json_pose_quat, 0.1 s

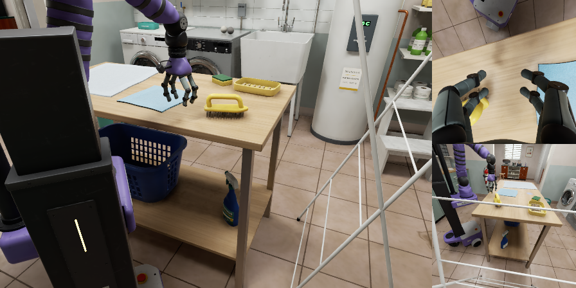R 235 -337 903, -1 0 -100, 86 52 -1, 60, tips 18 -38 146, 18 38 146, -18 38 147, -18 -38 147. Camera -699 -104 1257, 81 -32 -49, -37 -93 0
{"arm": {"position": [0.235, -0.337, 0.903], "rotation": [0.002, -0.492, -0.871, 0.003], "gripper": 0.060, "thumb": [0.018, -0.038, 0.146], "index": [0.018, 0.038, 0.146], "middle": [-0.018, 0.038, 0.147], "ring": [-0.018, -0.038, 0.147]}}

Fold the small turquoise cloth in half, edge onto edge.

{"arm": {"position": [0.289, -0.343, 0.911], "rotation": [-0.001, -0.476, -0.879, 0.000], "thumb": [0.018, -0.039, 0.147]}}
